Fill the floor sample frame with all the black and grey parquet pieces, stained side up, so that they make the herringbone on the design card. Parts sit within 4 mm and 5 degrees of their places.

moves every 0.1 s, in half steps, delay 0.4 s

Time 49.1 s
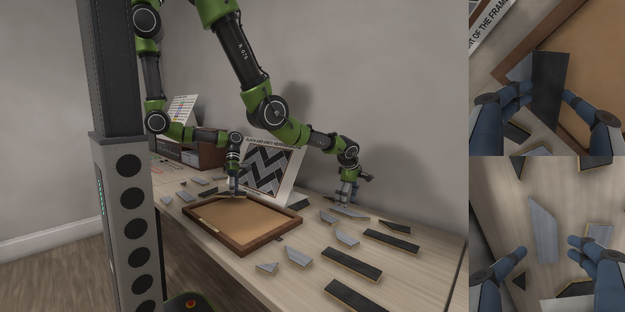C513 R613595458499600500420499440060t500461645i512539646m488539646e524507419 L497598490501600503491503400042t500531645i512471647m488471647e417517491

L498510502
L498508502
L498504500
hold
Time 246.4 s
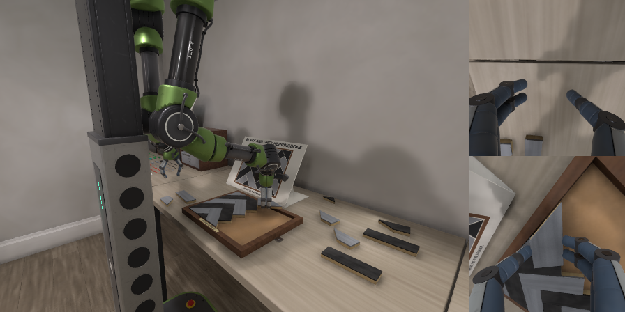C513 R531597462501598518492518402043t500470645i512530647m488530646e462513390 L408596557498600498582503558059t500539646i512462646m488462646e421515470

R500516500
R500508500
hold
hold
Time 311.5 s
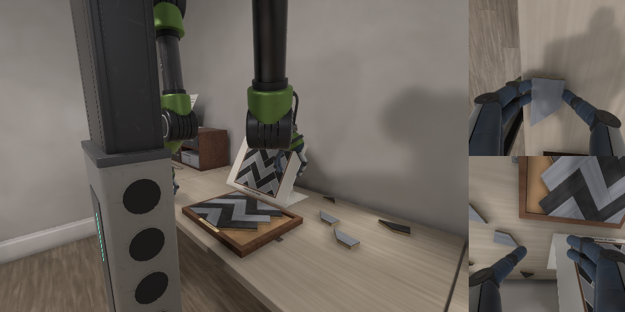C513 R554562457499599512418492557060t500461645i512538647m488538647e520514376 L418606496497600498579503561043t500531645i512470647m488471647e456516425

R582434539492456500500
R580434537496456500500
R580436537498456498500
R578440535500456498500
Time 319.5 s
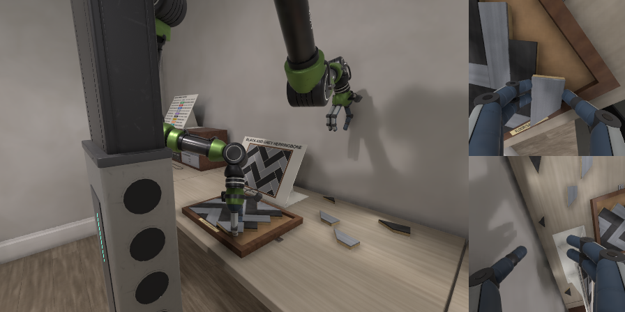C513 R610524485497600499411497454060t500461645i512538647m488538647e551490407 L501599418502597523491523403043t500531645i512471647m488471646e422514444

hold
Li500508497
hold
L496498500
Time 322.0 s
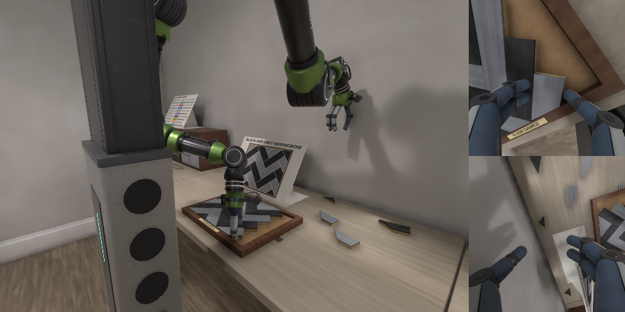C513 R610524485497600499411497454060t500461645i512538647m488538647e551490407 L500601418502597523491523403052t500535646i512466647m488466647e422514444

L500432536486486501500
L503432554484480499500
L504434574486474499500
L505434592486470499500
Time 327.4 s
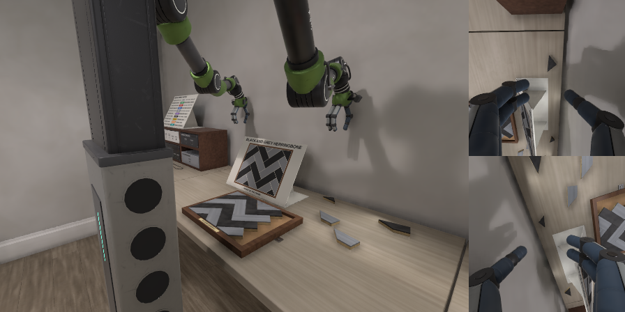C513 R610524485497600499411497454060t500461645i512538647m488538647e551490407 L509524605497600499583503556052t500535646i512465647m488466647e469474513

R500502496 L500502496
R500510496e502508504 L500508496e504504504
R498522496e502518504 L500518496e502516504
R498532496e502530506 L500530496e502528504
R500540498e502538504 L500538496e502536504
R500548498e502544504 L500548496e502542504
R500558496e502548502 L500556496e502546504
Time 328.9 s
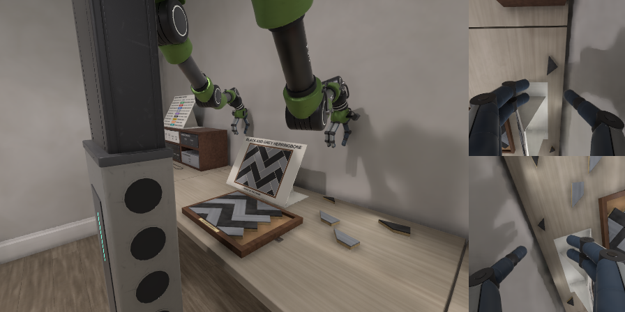C513 R610542485497600499411497454060t500461645i512538647m488538647e550507406 L509542605497600499583503556052t500535646i512465647m488466647e469490513

R498548498e502544504 L500546496e502542504
R500546496e502544504 L500546496e502542504
R500544496e502544504 L500544496e502542504
R500544496e502544504 L500544496e502542504
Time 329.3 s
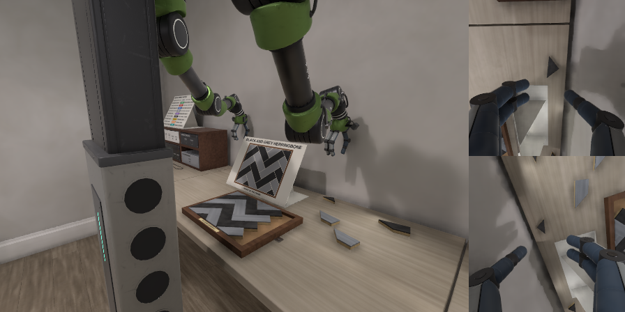C513 R610551485497600499411497454060t500461645i512538647m488538647e550516406 L509551605497600498583503556052t500535646i512465647m488466647e469499513

R500548498e502544504 L500546496e502542504
R500548498e502546504 L500546496e502542504
R500550498e502546504 L500548496e502544504
R500550496e502548504 L500548496e502544504
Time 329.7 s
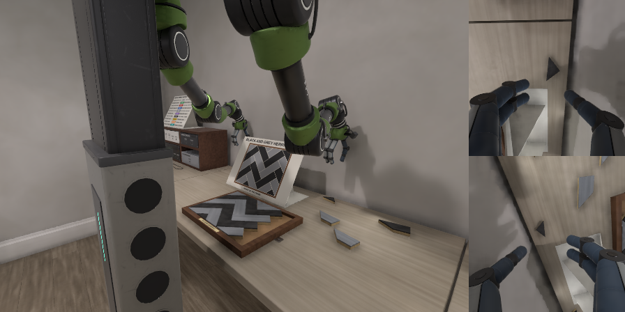C513 R610560485497600499411497454060t500461645i512538647m488538647e550525406 L509560605497600499583503556052t500535646i512465647m488466647e469508513

R500550496e502548504 L498548496e502544504
R500548496e502548504 L498548496e502544504
R500546496e502546504 L498546496e502544504
R500544496e502546504 L500544496e502544504
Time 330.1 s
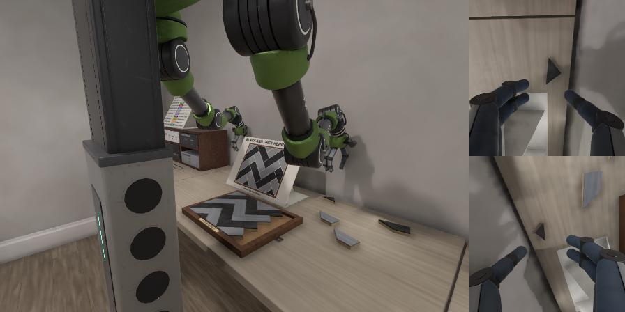C513 R610568485497600499411497454060t500461645i512538647m488538647e550534407 L509567605497600499583503556052t500535646i512465647m488466647e469517513

R500548498e502546504 L500546496e502544504
R498550498e502546504 L500548496e502544504
R498550498e500546504 L500546496e502544504
R498548496e502546504 L500546496e502544504
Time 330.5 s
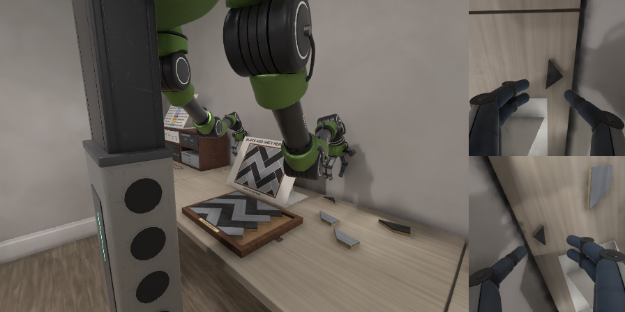C513 R610578485497600499411497454060t500461645i512538647m488538647e550543406 L509578605497600498583503556052t500535646i512465647m488466647e469526513

R500544496e502546504 L500542496e502544504
R500538496e502544506 L500536496e502542504
R500528498e504536506 L500526498e502534504
R500516498e502522506 L500516498e502520504
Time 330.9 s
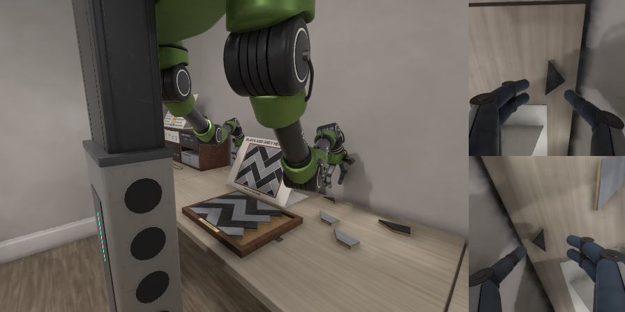C513 R610586485497600499411497454060t500461645i512538647m488538647e550552407 L509586605497600498583503556052t500535646i512465647m488466647e469535513

hold
hold
hold
R502504504t500505500i500495500m500495500 L504502496t500502500i500498500m500498500
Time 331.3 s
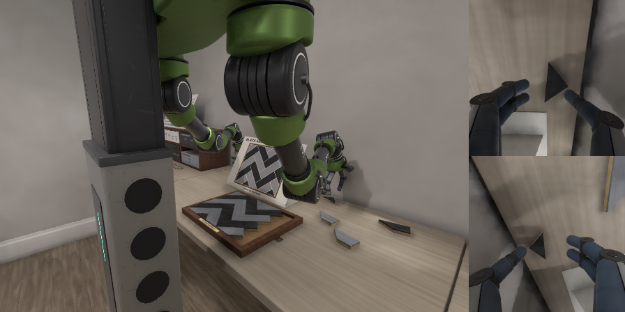C513 R610593485497600499411497454060t500461645i512538647m488538647e551560407 L509593605497600498583503556052t500535646i512465647m488466647e469543513

R505508512 L510506497
R507514524t500505500i500495500m500495500 L518510499
R508518530498500498500t500505500i500495500m500495500 L522514499
R508522530t500501500i500499500m500499500 L522520499
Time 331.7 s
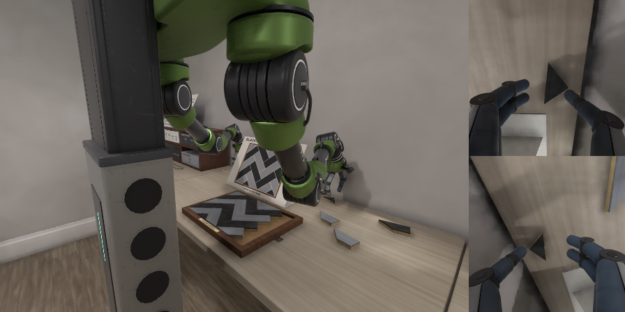C513 R610595485497600499411497454060t500461645i512538647m488538647e551561407 L509595605497600499583503556052t500535646i512465647m488466647e469545513

R508522526t500504499i500496499m500497499 L520524501
R505526514t500503500i500498500m500498500 L512526499
R500528506t500503500i500497500m500498500 L504528498
R498530500t500505499i500495499m500495499 L500528496
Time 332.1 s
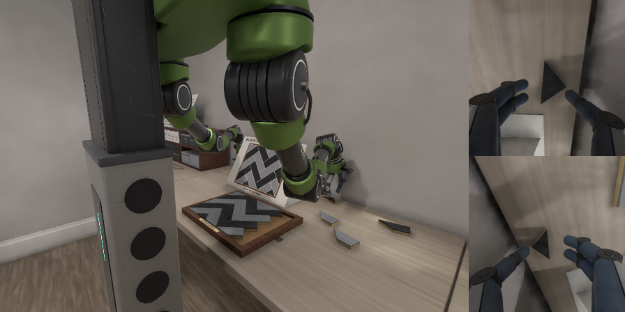C513 R611597489497600499411497454050t500466645i512533647m488533647e552558410 L512597605497600498583503556055t500537646i512464647m488464647e471543514

R498528498t500501500i500498500m500499500 L498526496
R500522498t500499500i500501500 L498518496
R500514498t500498501 L498512496
R500506498 L500504496
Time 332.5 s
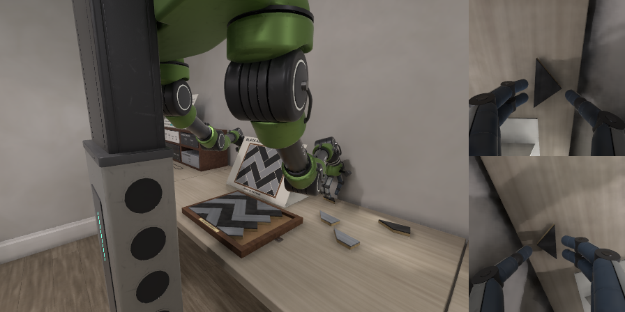C513 R613602493498600498411497454043t500470645i512530647m488530646e553556412 L514602606497600498583503556055t500537646i512464647m488464647e472541515

hold
L500498496
hold
hold
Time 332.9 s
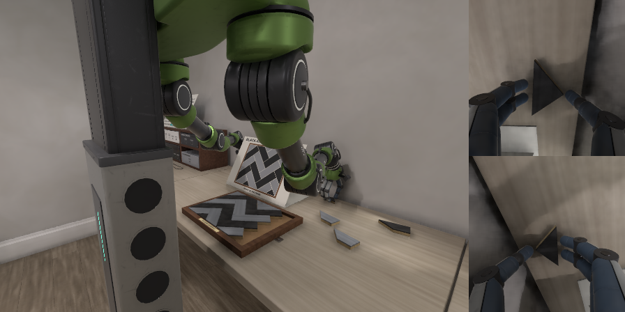C513 R612606493498600498411497454041t500470645i512529646m488529646e552556412 L514606606497600498583503556055t500537646i512464647m488464647e472540515

Rt500504500i500496500m500496500 Lt500496500i500504500m500504500
Rt500505500 Lt500495500i500505500m500505500
Rt500505500i500495500m500495500 Lt500495500i500505500m500505500
Rt500505500i500495500m500496500 Lt500495500i500505500m500505500
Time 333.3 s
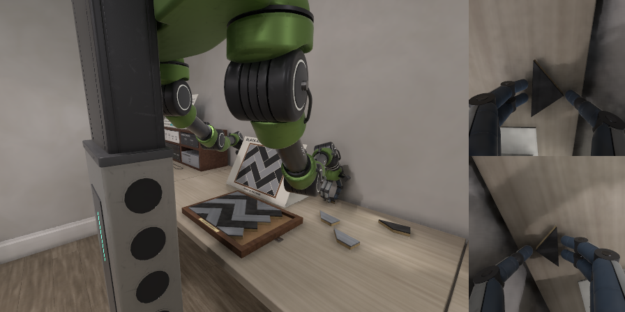C513 R612607493498600498411497454042t500470646i512529646m488529646e552556412 L514607606497600498583503556055t500537646i512464647m488464647e473540515

Rt500505500i500496500m500496500 Lt500495500i500505500m500505500
Rt500501500i500495500m500496500 Lt500499500i500505500m500501500
Rt500503499i500499500m500499500 Lt500497499i500502499m500502499
Rt500506498i500496499m500496499 Lt500494498i500504499m500504499
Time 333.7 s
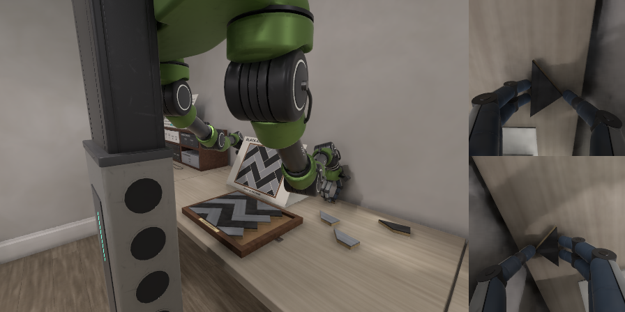C513 R612607493498600498411497454034t500474646i512526646m488525646e552556412 L514607606497600498583503556048t500533646i512468647m488468647e473540515

Rt500510497i500495498m500495498 Lt500490497i500506498m500507498
Ri500494498m500494498 Lm500507499
Ri500493498m500493498 Li500507499
hold
Lm500508499
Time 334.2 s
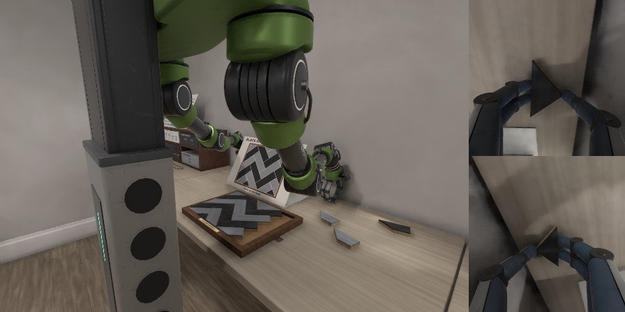C513 R612607493498600498411497454030t500476645i512523647m488523647e552556412 L514607606497600498583503556043t500531645i512470647m488470646e473540515

Lt500492499
hold
hold
R500496496 L500494496
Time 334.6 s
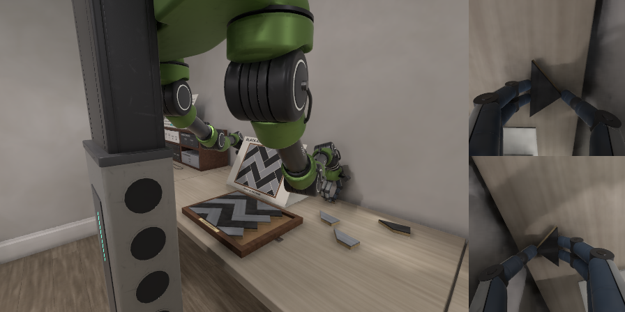C513 R612607493498600498411497454029t500477645i512523646m488523646e552556412 L514607606497600498583503556043t500530645i512470647m488470647e473540515

R500490496e502486504 L500488496e502480506
R500480496e502474504 L500476496e502470504
R500466498e502462504 L498464494e502458504
R498456496e502452504 L498454494e502450504
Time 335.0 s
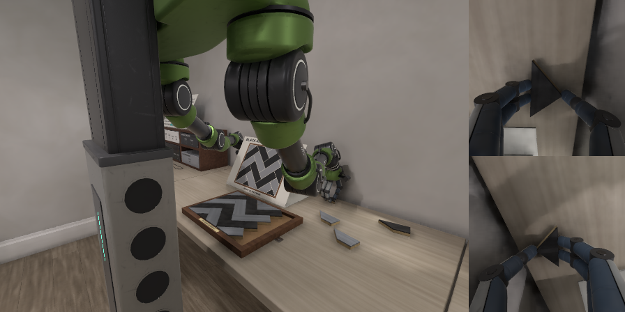C513 R612607493498600498411497454029t500477645i512523646m488523646e552556412 L514607606497600498583503556043t500530645i512470647m488470647e473540515

R498446496e502446504 L498444494e502444504
R498436496e502442504 L500434494e502440504
R500434498e504440506 L500432494e502440504
R500438498e504440506 L500438494e502440504
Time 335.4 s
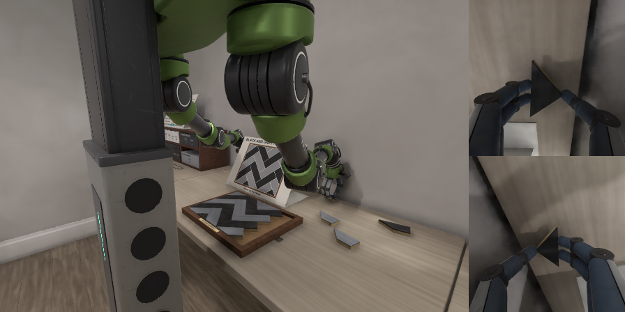C513 R613603493498600498411497454029t500477645i512523646m488523646e552553412 L514603606497600498583503556043t500530645i512470647m488470647e473537515

R500442498e504442506 L498442496e502440504
R500448496e502444504 L498446496e502438506
R500448496e502442504 L498446496e502438506
R500448496e502442504 L500444496e502436506
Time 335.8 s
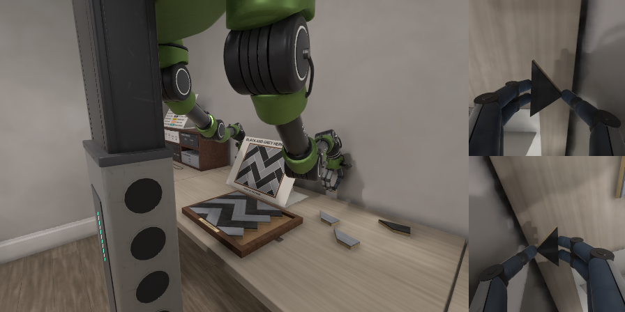C513 R612592493498600498411497454029t500477645i512523646m488523646e552544412 L514592606497600498583503556043t500530645i512470647m488470647e472528515

R500444496e504442504 L500442496e502438504
R500446496e502442504 L500444494e502438506
R500446498e502442504 L500444494e502438504
R498446498e502442504 L500444494e502438504
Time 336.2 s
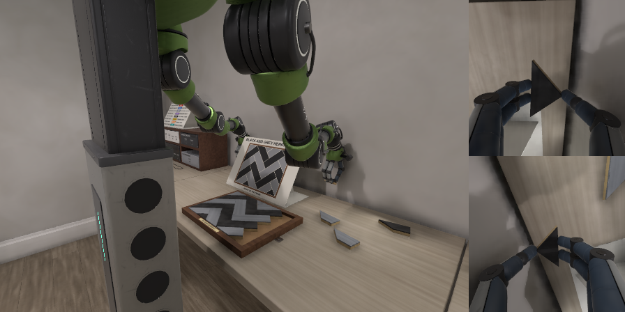C513 R612583493498600498411497454029t500477645i512523646m488523646e552535412 L514583606497600498583503556043t500530645i512470647m488470647e472519515

R498444498e502442504 L498444496e502438506
R498444496e502442504 L498444496e502438506
R500446496e504442504 L498444494e502438506
R500446496e504440504 L500442494e502438504
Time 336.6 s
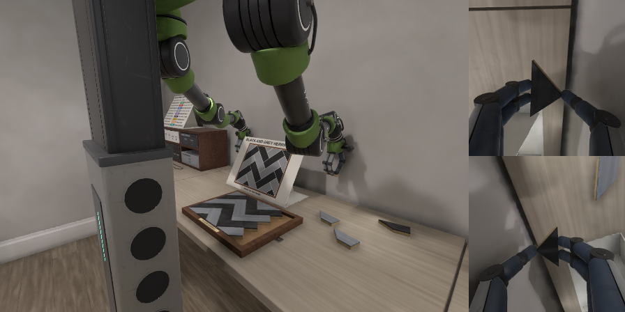C513 R613573493498600498411497454029t500477645i512523646m488523646e552525412 L514573606497600498583503556043t500530645i512470647m488470647e472510515

R500446496e504440504 L500442494e502438504
R500446496e504440504 L500444494e502436506
R500444496e504440504 L498442494e502436506
R500444496e504440504 L498444494e502434506
